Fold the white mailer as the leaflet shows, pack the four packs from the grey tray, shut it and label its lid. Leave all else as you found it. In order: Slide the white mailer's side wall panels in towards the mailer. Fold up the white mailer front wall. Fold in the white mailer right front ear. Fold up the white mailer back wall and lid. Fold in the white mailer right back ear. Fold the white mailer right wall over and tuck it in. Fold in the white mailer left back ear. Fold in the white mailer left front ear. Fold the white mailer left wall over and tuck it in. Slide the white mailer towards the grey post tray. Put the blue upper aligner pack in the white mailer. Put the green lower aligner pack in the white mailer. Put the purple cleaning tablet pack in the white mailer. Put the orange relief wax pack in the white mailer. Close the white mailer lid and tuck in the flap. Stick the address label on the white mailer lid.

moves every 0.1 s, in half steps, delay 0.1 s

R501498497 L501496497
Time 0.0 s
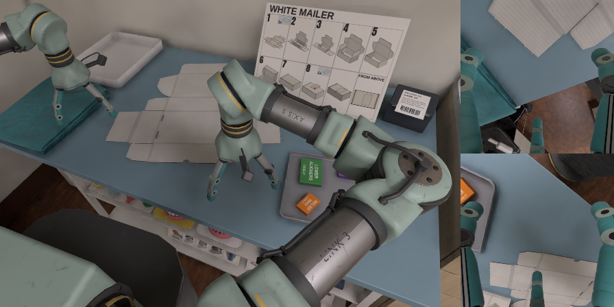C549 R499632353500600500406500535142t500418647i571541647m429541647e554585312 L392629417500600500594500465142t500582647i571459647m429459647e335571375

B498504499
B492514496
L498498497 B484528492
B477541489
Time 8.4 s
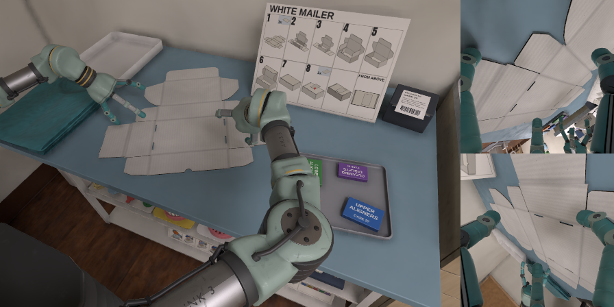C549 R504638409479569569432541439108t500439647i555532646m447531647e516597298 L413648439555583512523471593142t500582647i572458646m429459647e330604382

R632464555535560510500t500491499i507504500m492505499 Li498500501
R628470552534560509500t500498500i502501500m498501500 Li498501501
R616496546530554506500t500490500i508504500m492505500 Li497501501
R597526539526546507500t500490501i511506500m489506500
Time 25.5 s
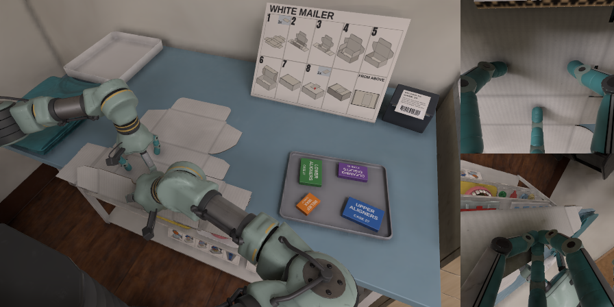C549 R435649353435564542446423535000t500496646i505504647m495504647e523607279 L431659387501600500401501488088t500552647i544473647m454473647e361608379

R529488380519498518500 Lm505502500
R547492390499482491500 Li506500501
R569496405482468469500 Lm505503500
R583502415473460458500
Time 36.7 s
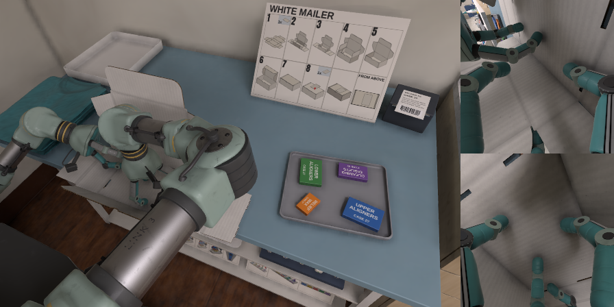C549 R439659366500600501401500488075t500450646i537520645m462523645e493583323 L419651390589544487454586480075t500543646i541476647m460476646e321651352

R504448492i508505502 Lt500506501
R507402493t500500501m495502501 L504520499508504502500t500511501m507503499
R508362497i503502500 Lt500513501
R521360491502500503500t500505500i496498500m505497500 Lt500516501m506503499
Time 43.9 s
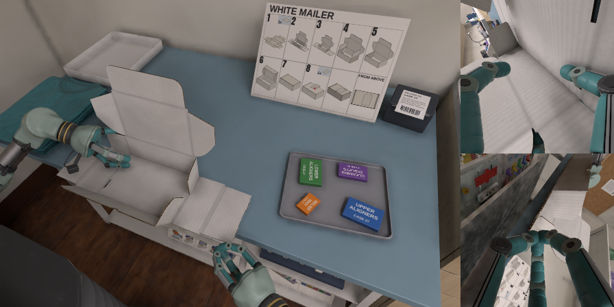C549 R488660321441514579490401511000t500495646i505504647m494504646e510627209 L420651390589544487454588486075t500542645i541476647m459476646e321650352

R497538572e414624569
R493518559
hold
hold
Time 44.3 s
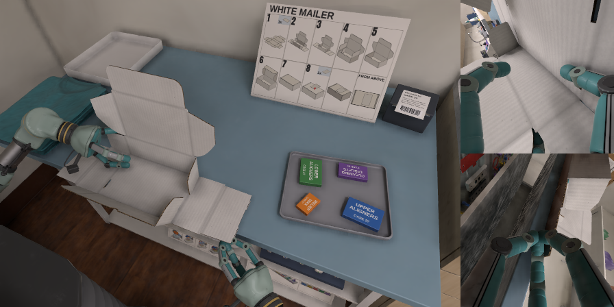C549 R489668329446499584500400499000t500495646i505504647m494504646e494651217 L420651390589544487454588486075t500542645i541476647m459476646e321650352

R499500503
hold
hold
R499476503501496497500t500522485i472483475m526484477e501500502 L502526499507500503500
R498440504503490493500t500513493i483489488m516490489e506498506 L501524497512500500500m504498500
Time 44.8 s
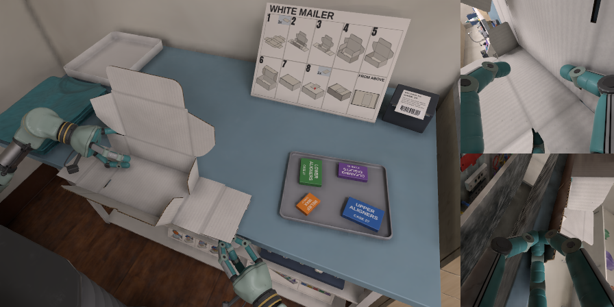C549 R489668330447500585500400499000t500495646i505504647m495504646e493652218 L420651390589544487454588486075t500542645i541476647m459476646e321651352

R495416511507484486500t500495499i503500497m498501498e515494516
R492410517514478474500t500491500i506503499m494503500e528488527 L501524497
R487426520519478466500t500492500i507503500m493504501
R485440522522478461500t500490501i510506501m491506501
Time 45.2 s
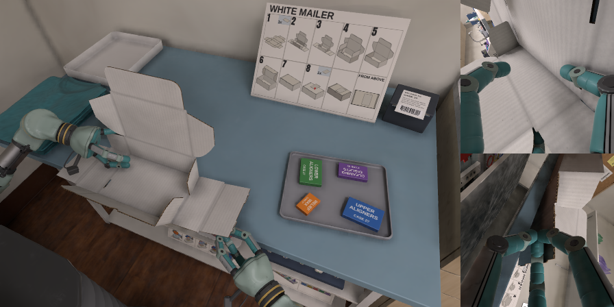C549 R488659331442500581494400496002t500490646i507504646m492504645e494651220 L420651390589543488455589488075t500542645i541476647m459477647e320651351

R481454522524480460500t500493500i510506501 Lm503496500
R480462520525482462500t500490500i514509500m491505500
R479470519526484464500t500494500
R478474517526484466500t500492500i512508500m490506500
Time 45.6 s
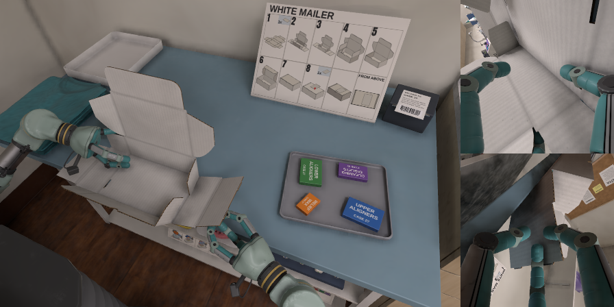C549 R486651334433504574475405483024t500479647i518510646m483509646e498650226 L420651390589543488455589488075t500542645i541476647m459477647e320651351

R477480515524486467500t500493500m490507501
R477482515522486471500t500489500m487509501 Lm504495500
R475486514520486472500i503502500m487508500
R474488512518486476500t500491500i504502501m486509500 Lm504495499
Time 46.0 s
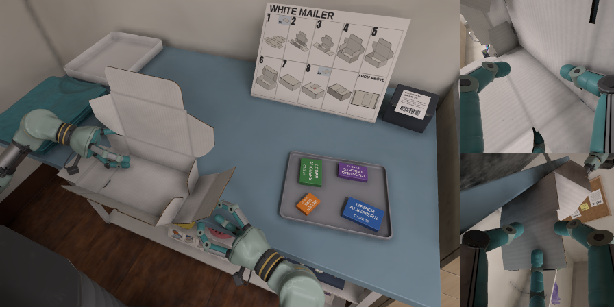C549 R482648337428507569460414467051t500467647i530517646m471516646e499651232 L420651390589543488455589488075t500542645i541476647m459477647e320651351

R474488512516488477500t500493500i506503500m487509499
R473490510516488480500t500492500i507504500m486509499
R469490511514488481500t500493500i507504500m488508499
R466490510512486482500t500492500i507504500m489507499
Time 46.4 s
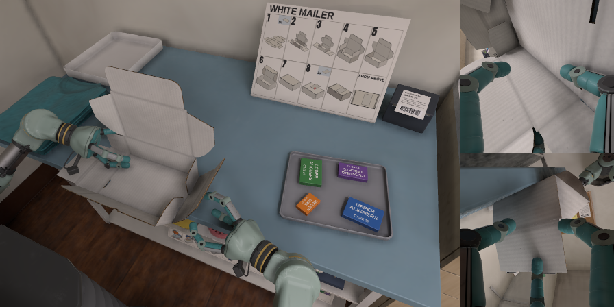C549 R479647338425509565454422458070t500459647i535520646m458524645e500651234 L420651390589543488455589488075t500542645i541476647m459476647e320651351

R463492512512486485500t500492500i508505500m490506499
R461492514510486486500t500491500i507504500m492506500
R455500508515480490500t500492500i508504500m492506500
R444512498523470495500t500486500i513507500m488508499
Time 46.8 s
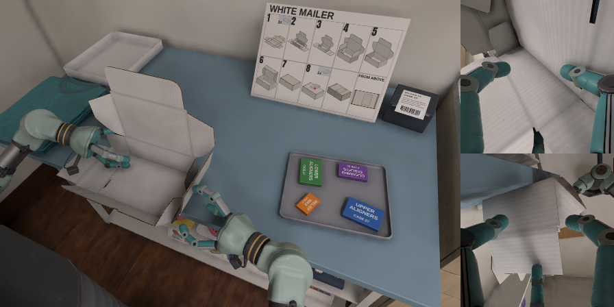C549 R472646340421512560451430449096t500447647i545526647m445531645e499652240 L420651390589543488455589488076t500542645i541476647m459476646e320651351

R441516498522470500500t500484500i515509500m484510498
R444514506517478503500t500487500 Lm504497500
R459504510m493505499
R475500509502496503500m499501501 Lm504498500
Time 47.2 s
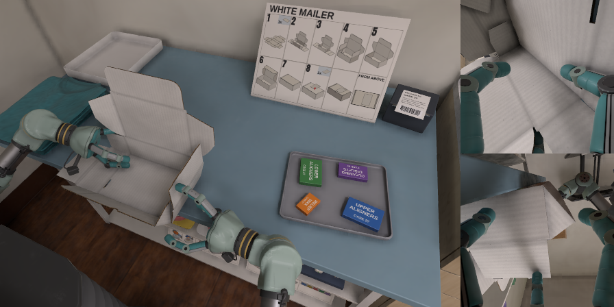C549 R465647340414507550458436436129t500431647i559534647m430540643e497655244 L420651390589543488455589488076t500542645i541476647m459475646e320651351

R481500508501504502500m503499502
R477500508502512503500m506498503
R468500509502520503500t500501500m508497503
R462500511502524506500m509496503 Lm503498500
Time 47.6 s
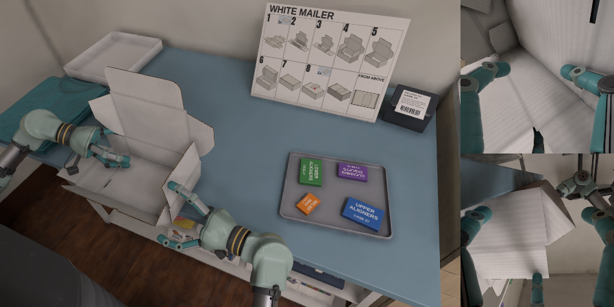C549 R461648341414505550459436435133t500429647i561535647m429541644e494657245 L420651390589543488456589488076t500542645i541476647m459476647e320651351

R468500509502522506500m508495502
R478500507m507495501 L502526499m503499500
R495492515497506499500m506496501
R506482532492500496500m505497501
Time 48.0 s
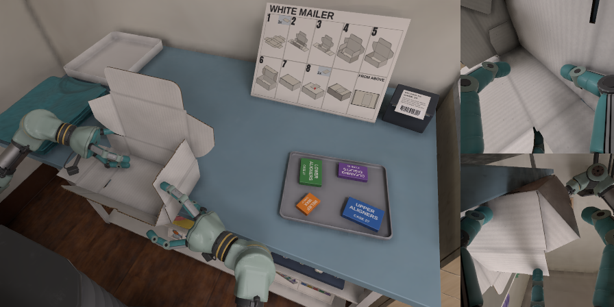C549 R456648343420501560453436439126t500430647i561535647m437537647e487662241 L420651390589543489456589488076t500542645i541476647m459476647e320651351

R513474549487494484500t500503500i495497501m506496501
R515470562485490469500t500508501i489493502m510493502
R512474554487488466500t500508501i487492501m510493501
R506482539t500504501i493495501m504497501
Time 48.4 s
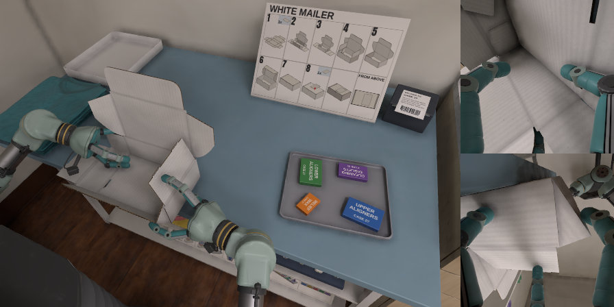C549 R458645350419512558449436442114t500433647i556533648m446532648e495656251 L420651390589543489456589489076t500543645i541476647m459476647e320651351

R502492521496496486500t500503500i496497500m501499500
Rt500501500i498499500m498500500
Rt500500499i498499499m497501499 Lm504499500
Rt500499500i498499500m497501499
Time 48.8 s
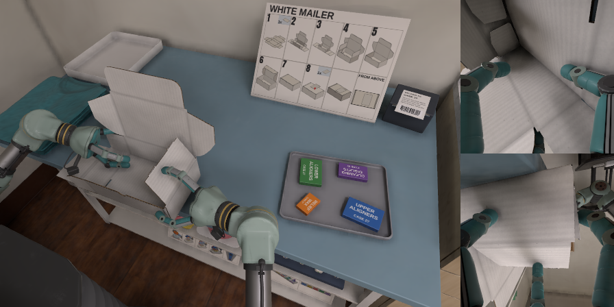C549 R459644353419520555446439442110t500436647i555532647m447531648e498653254 L420650390590543489456589489076t500543646i541476647m459476647e320651351

Rt500498500i499499500m497501499
hold
R493498500495500489500t500504500i492495501m505497501
R486500493487502470500t500514501i481488501m517490501
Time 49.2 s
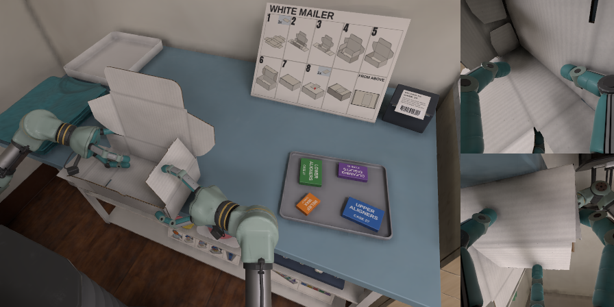C549 R459644353419520555445439442114t500434647i556533647m444532647e498653254 L420650390590543489456589489076t500543646i541476647m459476647e320651351

R478500488481502453500t500524499i468481497m530483498 Lm505498500
R476500485474502443500t500526498i465479494m534481495
R473502489469502442500t500524498i467480491m529484493
R477502494464502442500t500527494i471482489m521488491 L502526499504502502500
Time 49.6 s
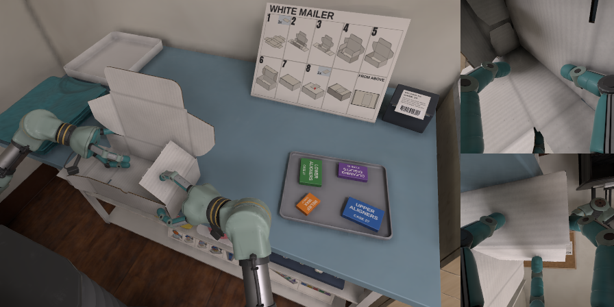C549 R457644351426539554434446448076t500448647i540524647m466519646e504648255 L420650390590543489456589489076t500543646i541476647m459476647e320651351

R478502500459500445500t500526494i474483489m516492493
R481504503456500448500t500521495i480486493m508496497e538414609 Lm505498499
R480504506454500449500t500515497i485488495m505499499e525412622
R480508506454498449500t500507500i493493499m498504503e511412629
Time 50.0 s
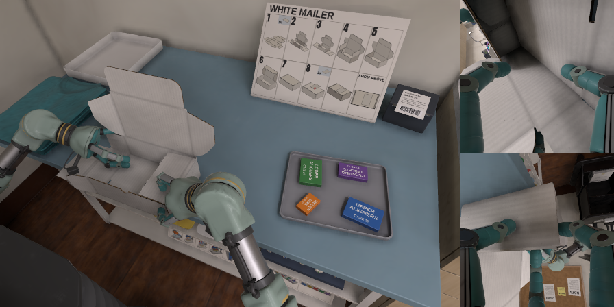C549 R455646350443569544419459459049t500461645i529520645m478510642e514635266 L420650390590543489456589489076t500543646i541476647m459476647e320651351

R480512506453496450500t500495501i507502501m486511505
R481514508452496448500t500496502i507502502m488509505
R484514505456488448500t500493501i511504501m486509502
R491510501462480449500t500495501i507503501m491506501
